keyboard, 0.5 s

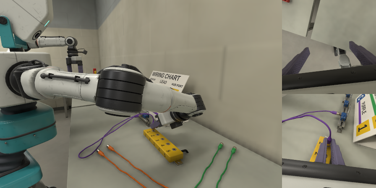R 57 306 659, -44 58 69, 84 0 54, 12. L -451 145 1056, 0 100 0, 77 0 -63, 128. Base. Camera 363, -1 23 97, 100 2 0

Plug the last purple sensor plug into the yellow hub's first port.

R> f12 x12
